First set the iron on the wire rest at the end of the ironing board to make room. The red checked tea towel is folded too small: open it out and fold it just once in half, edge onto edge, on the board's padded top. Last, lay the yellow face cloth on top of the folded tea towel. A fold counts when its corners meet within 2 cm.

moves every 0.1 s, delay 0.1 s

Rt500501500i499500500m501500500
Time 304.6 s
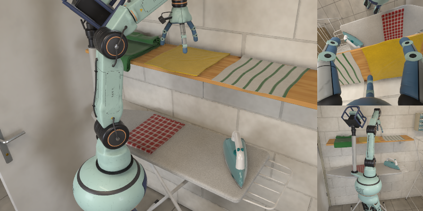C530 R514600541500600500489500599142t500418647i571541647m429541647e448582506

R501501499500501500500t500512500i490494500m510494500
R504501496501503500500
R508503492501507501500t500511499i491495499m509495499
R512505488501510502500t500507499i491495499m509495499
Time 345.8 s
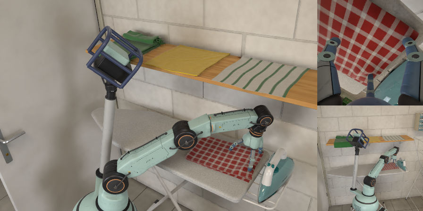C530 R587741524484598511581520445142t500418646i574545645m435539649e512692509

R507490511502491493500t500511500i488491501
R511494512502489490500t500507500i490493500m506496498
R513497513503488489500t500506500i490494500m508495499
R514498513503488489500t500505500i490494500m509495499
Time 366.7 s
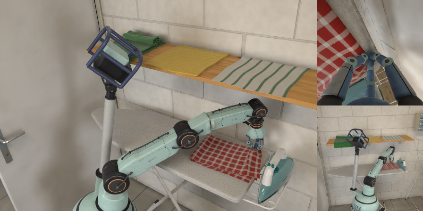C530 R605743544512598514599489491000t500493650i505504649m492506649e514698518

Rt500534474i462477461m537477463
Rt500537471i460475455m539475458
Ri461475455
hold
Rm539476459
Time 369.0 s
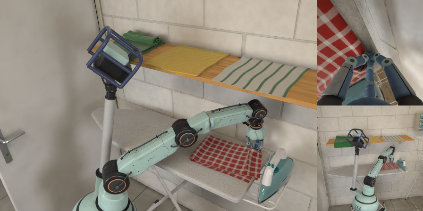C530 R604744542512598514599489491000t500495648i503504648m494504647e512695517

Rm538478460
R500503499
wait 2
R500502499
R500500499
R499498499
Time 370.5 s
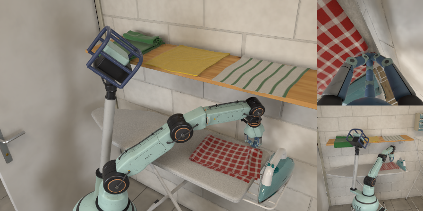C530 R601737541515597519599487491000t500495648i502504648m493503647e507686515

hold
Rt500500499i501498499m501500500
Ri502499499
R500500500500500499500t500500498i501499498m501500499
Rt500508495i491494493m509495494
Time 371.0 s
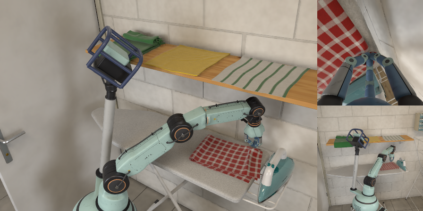C530 R601737541515597519599487491000t500493648i505505649m492503648e507686514

Ri491494494
R500499500t500505498i495496497m506497497
R500498500m505497497
R499497500500501501500i496497497
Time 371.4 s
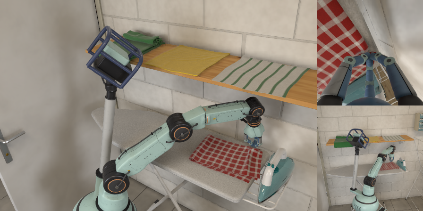C530 R601737541515597519599486491000t500493647i505505647m493503647e506685514

R499496499500503502500t500496499i503501499m498502499
R498495497499506502500t500480500i517509500m485509500
R497496495498509503500t500475499i526514500m476514500
R496498494497512504500t500475499i524513500m477513500
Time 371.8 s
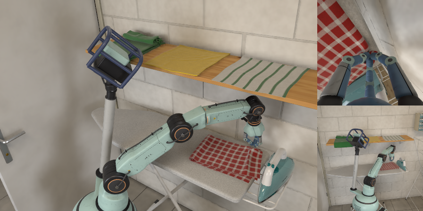C530 R601735540514597518598488486007t500488647i508506647m490505646e507685514

R497500493497514505500m486509500
R496500493497514506500t500493500
R496501493497513506500i502501500
R496501494497511504500
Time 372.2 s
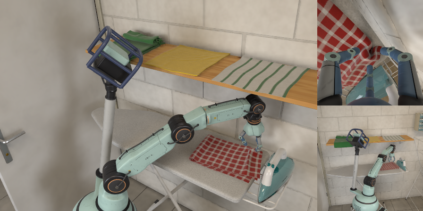C530 R599734537510599511594494467057t500463646i531519647m468517647e509688515

R497500496498509503500t500501500
R498499497499505502500i500499500m501500500
R500501498499502501500
hold
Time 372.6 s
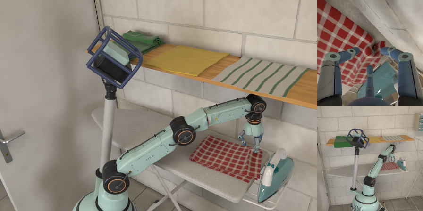C530 R598735535506600507589498455058t500463646i532519647m468518647e510691516

hold
R501503502
R503506503
R505509504501500500500
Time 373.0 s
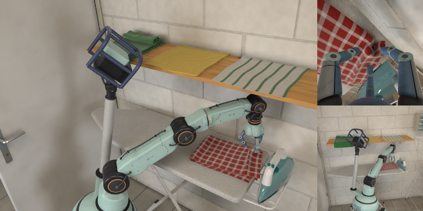C530 R598735535506600507589498454057t500464646i532518647m469518647e511692516

R506512505
R504513503501500499500
R502512502
R501508501
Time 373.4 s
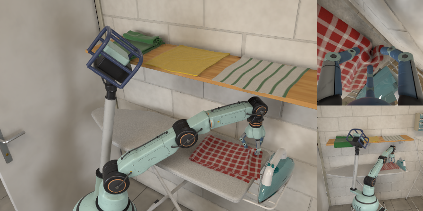C530 R600740537506599508589498454057t500464646i532518647m469518647e512694516

R501506501
R501503500
hold
R500501500t500505500i495497500m504498500
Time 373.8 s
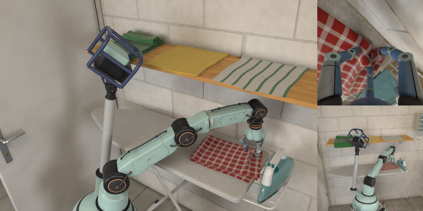C530 R600743537507599508589498454057t500464646i532518647m469518647e512693516

hold
Rm504498500
Rt500505500i495497500m504498500
Ri495497500m504498500
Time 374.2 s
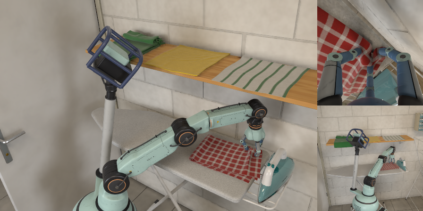C530 R600743537507599508589498454048t500468646i527516647m472516647e511693516

Rt500505500i495497500m504498500
Rt500505500i495497500m504498500
Rt500505500i495497500m504497500
Rt500505500i495497500m504497500
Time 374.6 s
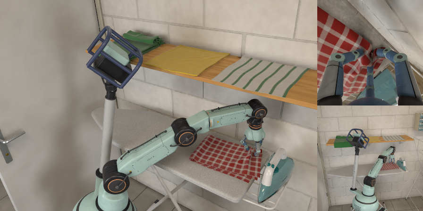C530 R600743537507599508589498454038t500474646i522513647m476514647e511693516

Rt500505500i495497500m504497500
Rt500505500i495497500m504498500
Rt500505500i495497500m505498500
Rt500505500i495497500m505498500
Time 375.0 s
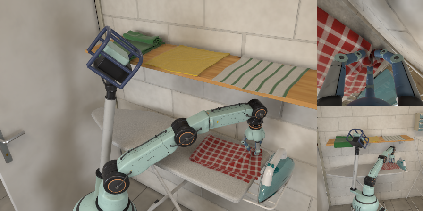C530 R600743537507599508589498454027t500479647i517510647m479512647e511693516

Rt500505500i495497500m505497500
Rt500505500i494497500m505497500
Rt500506500i494497499m505497500
Rt500506500i493496499m506497500
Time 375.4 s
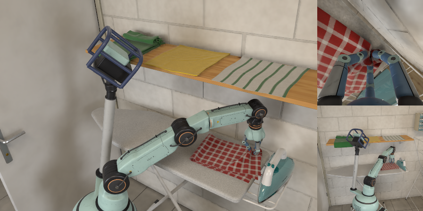C530 R600743537507599508589498454017t500484647i512507648m483509647e511693516

Rt500506499i493496498m506496499
Rt500507499i493495499m507496499
Rt500509496i490493494m511494495
Rt500522488i474484481m527485482
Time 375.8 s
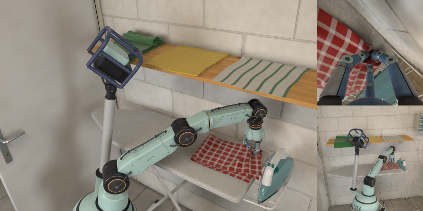C530 R600743537507599508589498454012t500487648i510506649m485508649e511693516

Rt500533477i462477463m539478466
Rt500536474i459476457m542476460
Rt500535474m541477461
hold
Rt500534475i460475458
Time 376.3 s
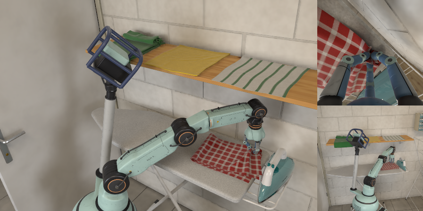C530 R600742537507599508589498454007t500490647i508506648m488507647e511693516

R501503500
Rm540477462
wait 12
R501502500
R501500500
R500496500501500500500
R498491501502500499500
R496486501503500497500m539478463
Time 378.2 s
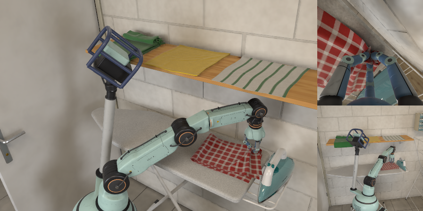C530 R600741537507599509589498454005t500490647i507506648m489505646e511693516

R494482502505500496500
R493482502506500495500m538479464
R494483502506500495500
R495487501505500497500
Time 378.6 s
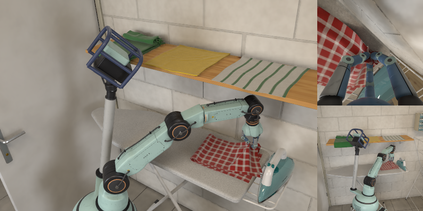C530 R598734538514598516589495454005t500490647i507506648m489505646e505682514

R497492501503500498500
hold
R500499501501500500500m538479465
R500500500
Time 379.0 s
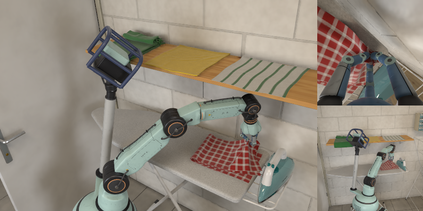C530 R597731539516597520588495454005t500490647i507506648m489505646e501677512

hold
hold
hold
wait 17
R496498503501500499500
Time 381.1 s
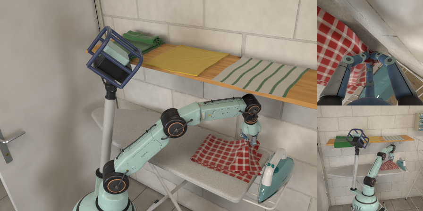C530 R597731539516597520588495454005t500490647i507506648m489505646e501677512

R491496506503500498500
R483492510506500497500
R476490515509499496500
R470488519511499496500
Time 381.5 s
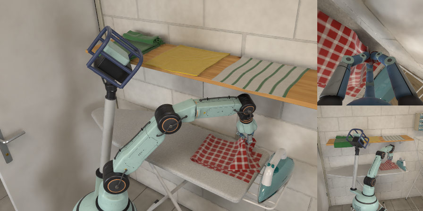C530 R591728543520594527588495453005t500490647i507506648m489505646e495671511

R467486521512499497500
R466486522512499498500
R465488523512499499500
R463489524512499500500
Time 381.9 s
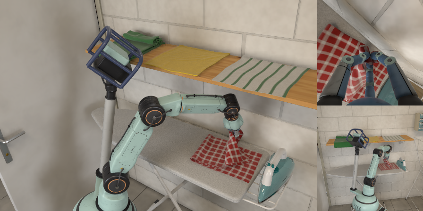C530 R577723553524587543589498454005t500490647i507506648m489505646e479658509

R463490525511498500500
R464492525509498501500
R463493526508498502500
R463495526507498502500
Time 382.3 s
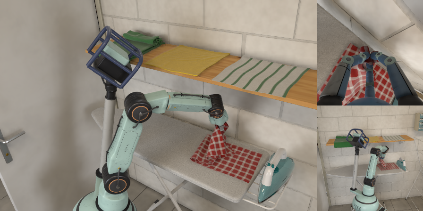C530 R561718565524580556589505455005t500490647i507506648m489505645e465652507

R463496526506498502500
R463498526505498503500
R463499526504498503500
R464501526503499503500m536481467
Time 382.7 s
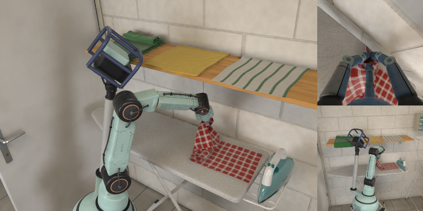C530 R544717577520575563590511458003t500490647i507504648m491503644e455648505

R464503526502499504500
R464503526501498505500
R464505526500498505500
R464507527499498505500
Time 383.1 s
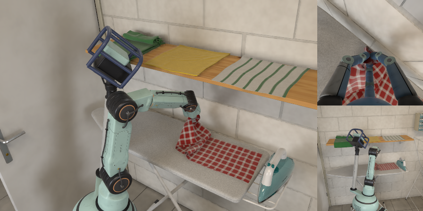C530 R528718589515575565590517460003t500490647i507504648m491503644e450647502

R466508525498498505500
R467510525497497506500
R468511524496497507500
R470513523494498507500
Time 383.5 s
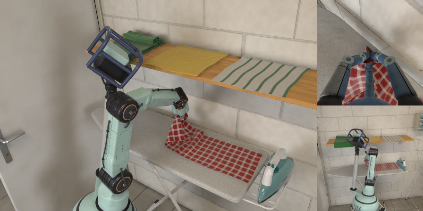C530 R513723601506578562590523462003t500490647i507504648m491503644e451647502

R472514521494498507500
R475515520493498507500
R478517518492498507500
R480517516493498506500
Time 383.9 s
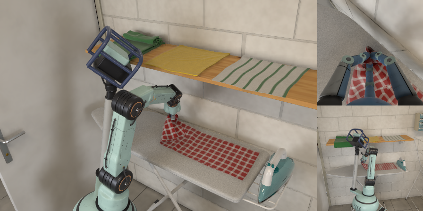C530 R501729610496584554588528462003t500490647i507504647m491503644e455648508

R482516514493498505500
R485516511493498505500
R489517509494498504500
R491515508494499503500
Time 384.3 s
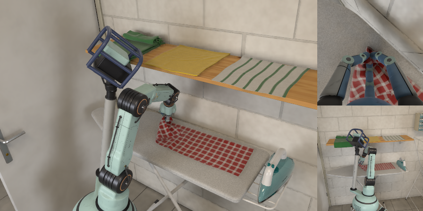C530 R493737616488589544587531461002t500490647i507504647m491503644e460651516

R493512506495499503500
R495509504497499502500i461478459
R497507503498500501500
hold
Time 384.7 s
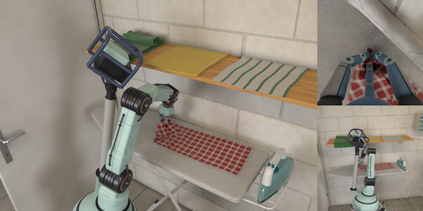C530 R491742618485591538587531461002t500490647i507504647m491503644e462653522

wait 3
Rt500530478i465480465m532484472
Rt500511490i483491484m515493489
Rt500489498i509505497m492507500
Rt500480500i519511500m483512503
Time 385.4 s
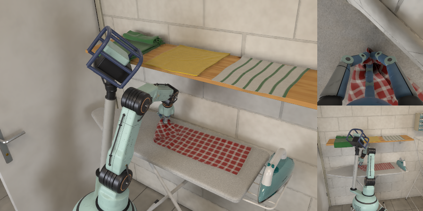C530 R490742618484591538586531460004t500489646i508504646m491503644e463653523

Rt500479501i521513501m481514503
Rt500486501i517511502m482512503
Rt500496500i506504500
Rt500501500i500501500m489507502
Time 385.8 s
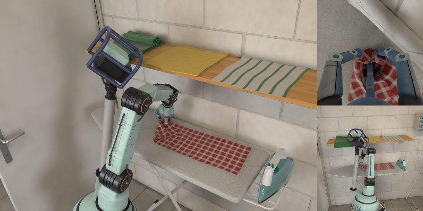C530 R490742618484591538586531460044t500468646i528516646m478513645e463653523

R500500500i498499500
R498497500m490507503
R497493501
R496488503500499499500m492505503
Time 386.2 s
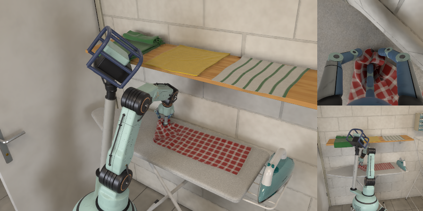C530 R490741619484591538586531460047t500470646i526515646m472517646e462653523

R496486502500497498500t500493500i506503500m489506501
R497485500500494497500m498501499
R499487496500491495500m502498499
R502491493500488493500
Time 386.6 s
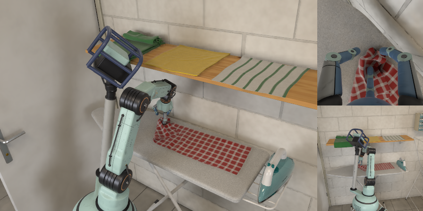C530 R488735619485592537590528466060t500464646i531517646m464522647e461652522

R503494490500485492500
R504495490499484492500
R505495490499485492500
R505495489500485492500
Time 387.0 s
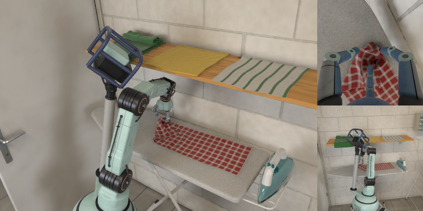C530 R490732615489594533598516487059t500463646i532518646m467519647e460651519

R504495489500485492500
R505496489499484492500
R505498489499483493500
R504500488498484494500
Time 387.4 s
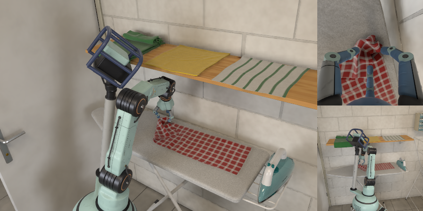C530 R492730610493595530599504511059t500463646i532518646m467519647e458650516

R504501488498484495500
R504501489498483495500
R505502488498483495500
R504502488497483495500
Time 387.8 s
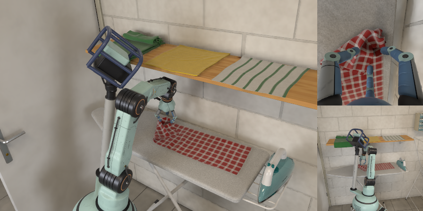C530 R494731604493596526593497536059t500463646i532518646m467519647e458650514

R504502488497483496500
R505502488497483496500
R505502489498484496500
R503502490498485496500
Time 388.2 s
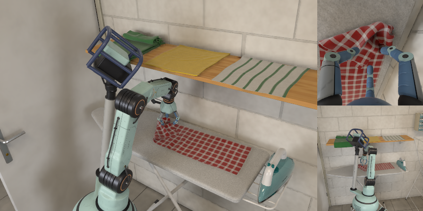C530 R496732599494598520580493559059t500463646i532518646m467519647e458649513

R502502492498488496500
R502501494498492498500
R501500497499496499500
R501501499
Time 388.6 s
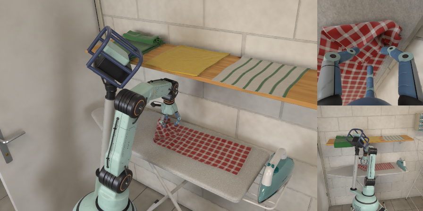C530 R497732595495598517569491572059t500463646i532518646m467519647e457649512

hold
R500500500500500500500
hold
R500501500499500500500
R500505499497500499500
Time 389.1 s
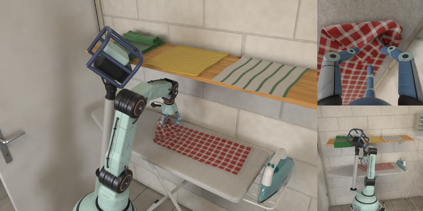C530 R497732595495598517569491572059t500463646i532518646m467519647e457649512

R499511499495499498500
R497516498492499498500
R498517498492499498500
R499516498494499498500
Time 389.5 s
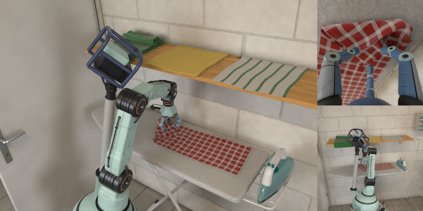C530 R496738594497600508568496573059t500463646i532518646m467519647e459650515

R499513499
R499511500499500500500
R500508500
R500505500
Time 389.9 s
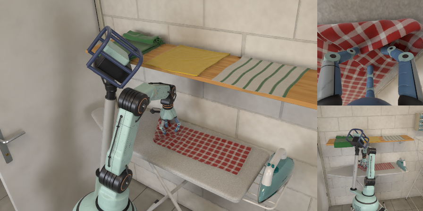C530 R496743594498600503567499574059t500463646i532518646m467519647e460651518

R500504500
hold
hold
Rt500504500i496498500m504498500
hold
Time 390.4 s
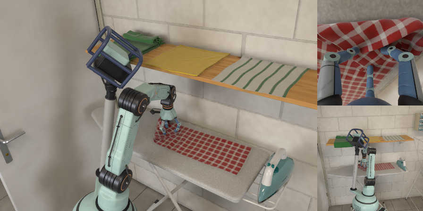C530 R496744594499600503567498574058t500463646i532518646m468518646e460651519

Rt500504500i496498500
Rt500505500i496498500
R499503500i496498500
Rt500505500i496498500m500500501
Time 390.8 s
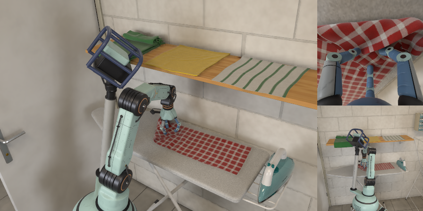C530 R496744594499600503567498574051t500467647i528516646m469518646e460651519

Rt500505500i496498500
Rt500505500i496498500
Rt500505500i496498500
Rt500505500i496498500
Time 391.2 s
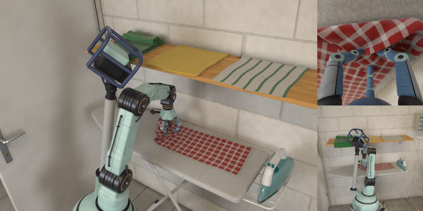C530 R496744594499600503567498574045t500472647i523513646m469519646e460651519

Rt500505500i496498500
Rt500505500i496498500
Rt500505500i496497500
Rt500506500i496497500
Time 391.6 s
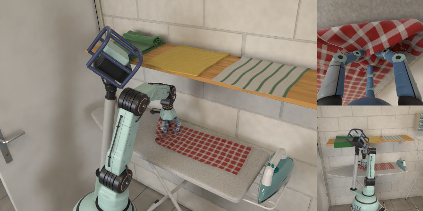C530 R496744594499600503567498574039t500477647i519511647m469519646e460651519

Rt500506500i496497500
Rt500506500i495497500
Rt500506499i495497500
Rt500507499i495497500m500499500
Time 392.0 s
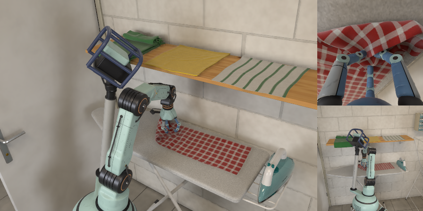C530 R496744594499600503567498574032t500482647i515509647m468519647e460651519

Rt500507499i495497499
Ri495497500
Rt500505500i495497499
Rt500505500i495497500
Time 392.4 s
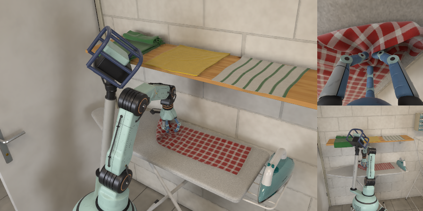C530 R496744594499600503567498574025t500488647i511506647m468519646e460651519

Rt500506500i498499499
Rt500507497i491494495m507496499
Rt500520488i475485482m525485491
Rt500530478i464478466m538478479
